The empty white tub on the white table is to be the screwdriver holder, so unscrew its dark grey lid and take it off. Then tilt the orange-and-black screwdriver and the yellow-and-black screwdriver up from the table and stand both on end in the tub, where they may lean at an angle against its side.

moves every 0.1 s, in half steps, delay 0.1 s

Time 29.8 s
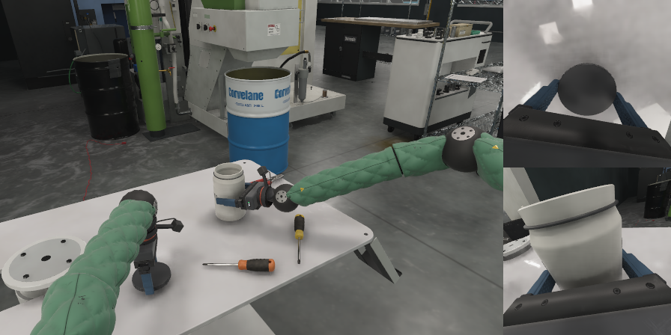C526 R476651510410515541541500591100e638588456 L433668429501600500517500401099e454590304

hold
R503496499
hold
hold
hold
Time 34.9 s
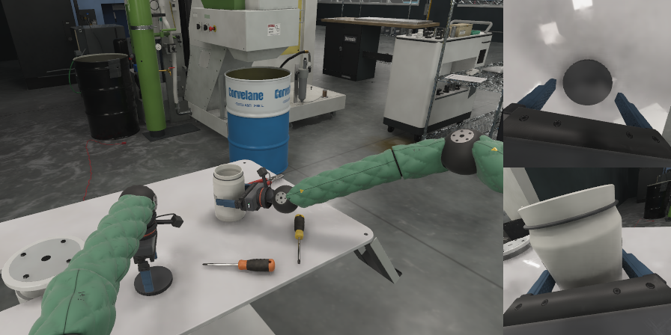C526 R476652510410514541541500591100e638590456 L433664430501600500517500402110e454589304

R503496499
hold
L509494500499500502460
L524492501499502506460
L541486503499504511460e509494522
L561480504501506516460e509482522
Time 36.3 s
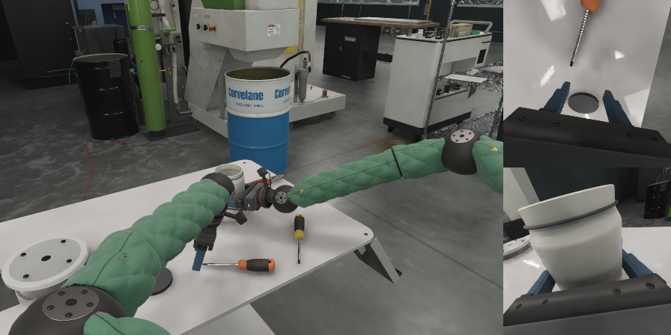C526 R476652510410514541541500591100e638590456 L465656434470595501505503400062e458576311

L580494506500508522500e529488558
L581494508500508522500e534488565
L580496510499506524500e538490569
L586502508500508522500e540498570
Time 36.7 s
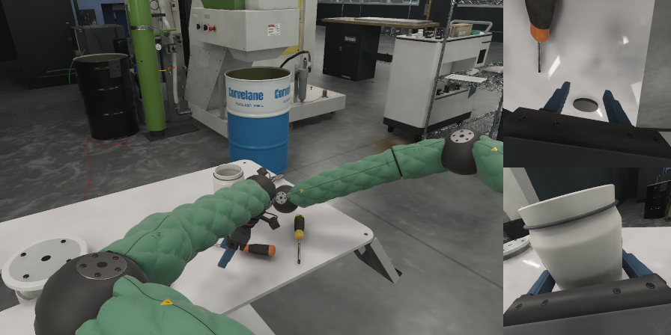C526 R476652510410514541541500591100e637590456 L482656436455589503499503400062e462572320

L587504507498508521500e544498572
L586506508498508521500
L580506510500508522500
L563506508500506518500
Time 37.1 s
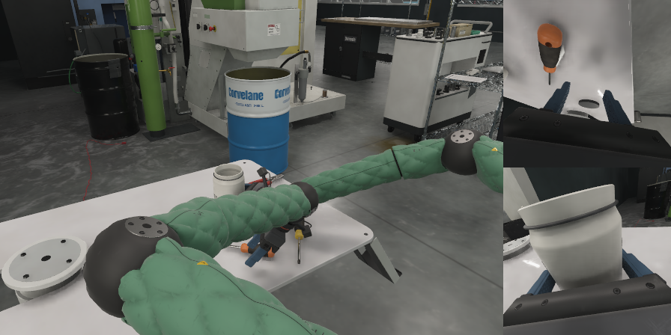C526 R476652510410514541541500591100e637590456 L500657438441580505493501400062e470569333

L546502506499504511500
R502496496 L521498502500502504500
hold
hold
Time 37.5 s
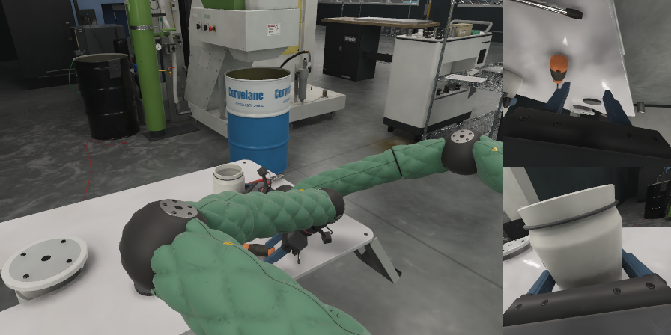C526 R476651511410514541541500591100e637590456 L509658440434575507490500401062e476569341

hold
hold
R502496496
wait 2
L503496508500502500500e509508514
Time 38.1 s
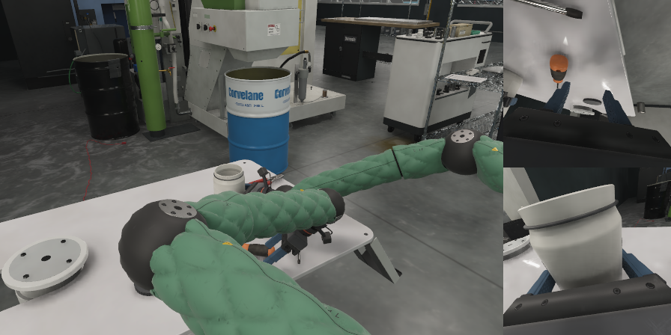C526 R476652511410514541541500591100e637590456 L509658440434575507490500401062e476569341

L503496520500506500500e516506522
L503496533500508500500
L503500538500512500500
L501502537500512500500
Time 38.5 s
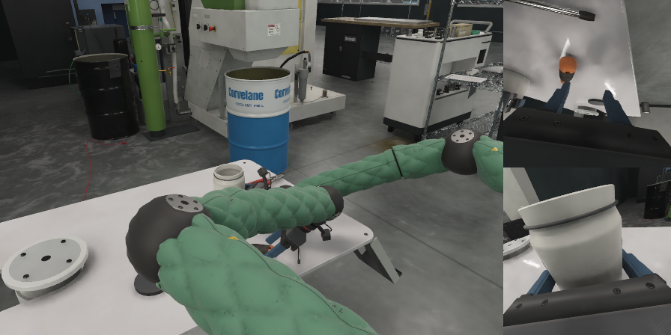C526 R476652510410514541541500591100e637590456 L509658445434575510485500401062e477569343

L500500534500512500500
L501500528502514501500
L502500522502514501500
L503504515500510500500
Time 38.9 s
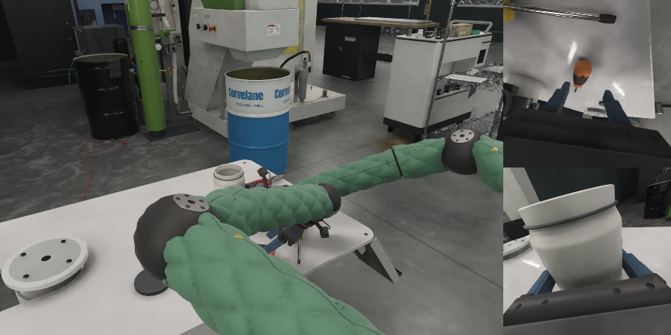C526 R476652510410514541541500591100e637590456 L509659452435575516476500403062e479570345

L502508513500506500500e511514517
L503520511500504500500e510522516
L503526506e510528519
L502532501e508530515
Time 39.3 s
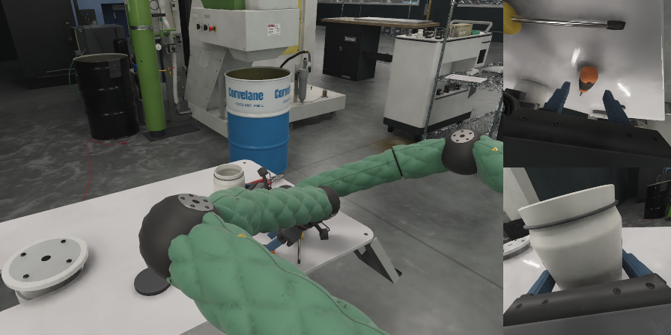C526 R477652510410514541541500591100e637590456 L510662455436575519472500404062e480571347

L501528498
L502522496
L504514497
hold
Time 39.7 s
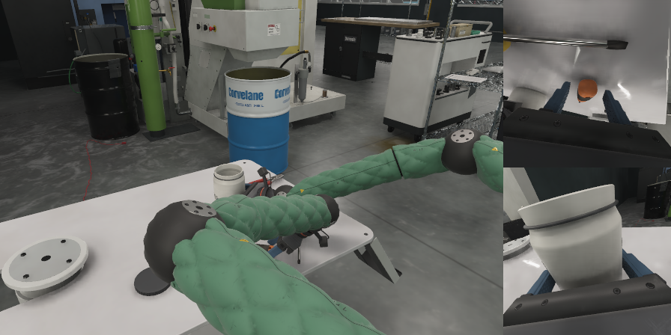C526 R477652511410514541541500591100e637590456 L510668455436575519472500404062e481574348

hold
hold
L499498497500500500460
L496500498500500500460
L498500499500500500460
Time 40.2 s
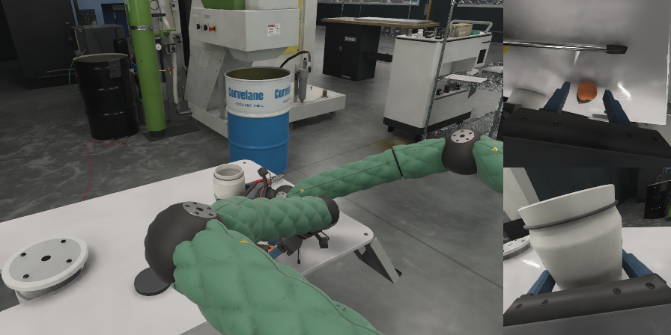C526 R477652511410514541541500591100e637590456 L510669455436575519472500404062e481575348

L500498500500500500460
L501496498500500500462
hold
hold
hold
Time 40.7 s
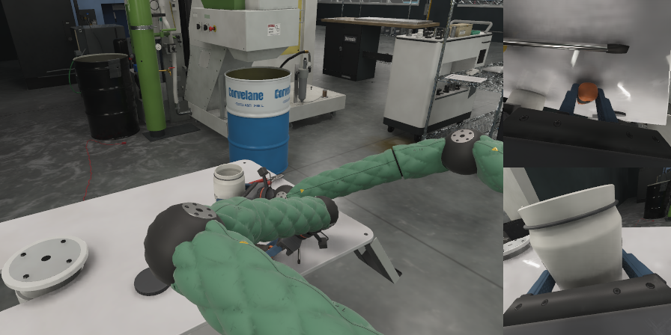C526 R477652511410514541541500591100e637590456 L509669455436575518472500404032e480575348

L499480497501498498500
L496462495503496495500
L493442492506494489500e487486482
L489430490505492487500e483480476
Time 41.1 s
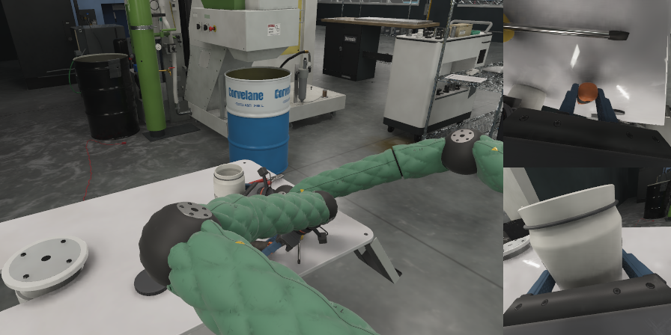C526 R477652511410514541541500591100e637589456 L509665455438577518474502404032e479574347

L488424492507488481500e481484472
L488432494507486477500
L485436499508486475500
L481436502508484475500
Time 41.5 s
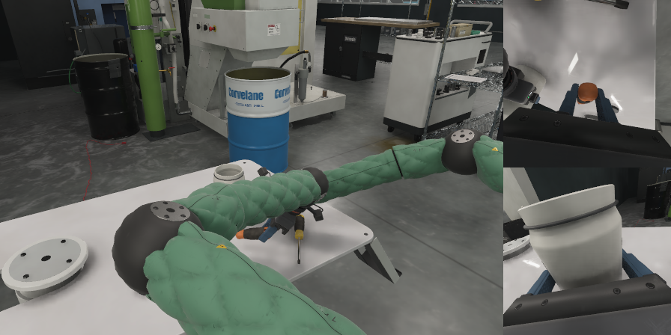C526 R477652511410514541541500591100e638590456 L506650454449584518483510402032e474569339

L478440502507484477500e484504478
L479442505507486477500e487504482
L480444508508486475500e488508485
L479444510508486475500e490510488
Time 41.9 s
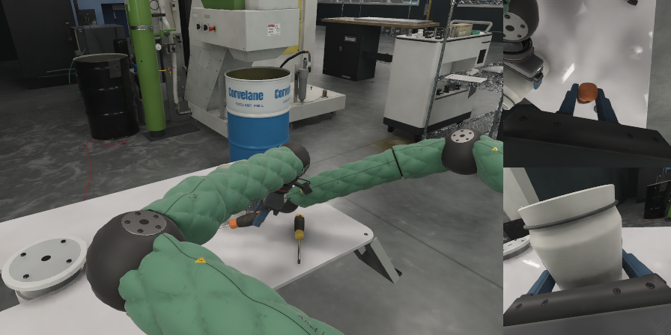C526 R477652510410514541541500591100e638590456 L502638455463591518496518402032e470568332

L478444509508484475500e491514491
L477444510508484475500e493512492
L477446513508486475500
L478444516508486475500
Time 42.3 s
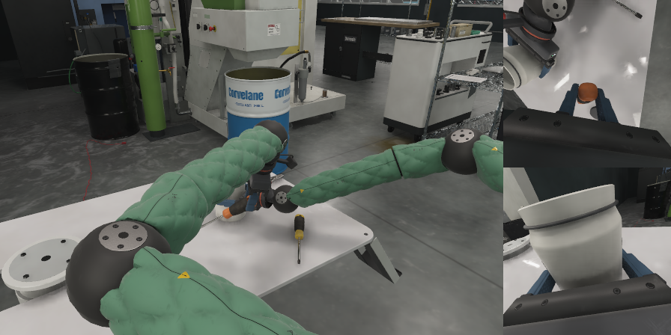C526 R476652510410514541541500591100e637589456 L497627457478595520511523403032e467568327

L479444518508484475500
L482444522508484475500
L485444524507486477500
L488444528509486478500e510510521
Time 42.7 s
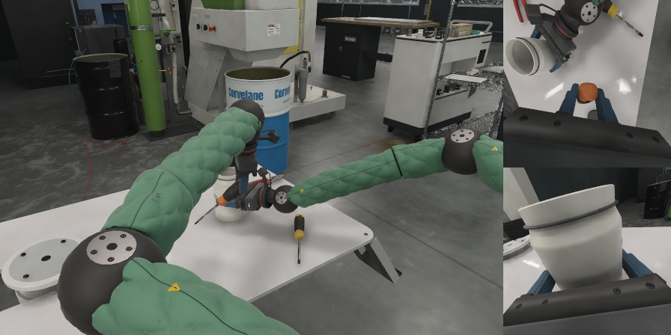C526 R476652510410514541541500591100e638589456 L492615462496597525528525407032e465569325

L488442532510486476500e513508527
L488440536508486475500e517508532
L487438538508484475500e521508538
L487436538507484477500
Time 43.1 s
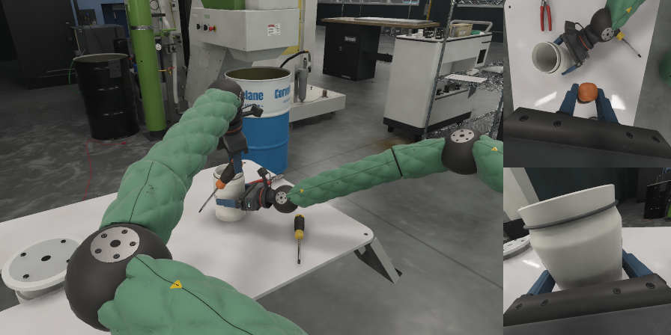C526 R476652510410514541541500591100e638589456 L489604469509595530541524412032e466569326

L484434539508486475500
L482434540508486475500
L480438539510484476500
L482440540509484478500
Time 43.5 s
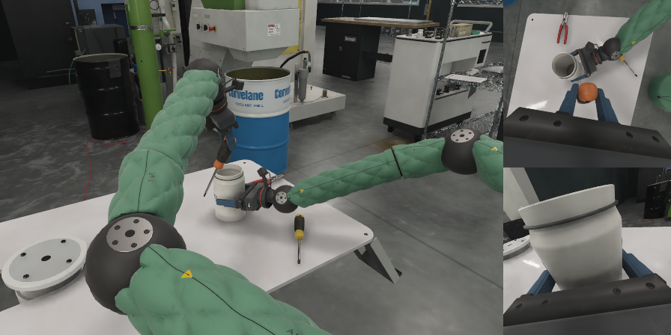C526 R476652510410514541541500591100e638589456 L484591478522590537554520418032e469568332

L481446542508484475500e536506552
L481454542508484475500e537506551
L481464542510484476500e536512552
L479472541510484476500
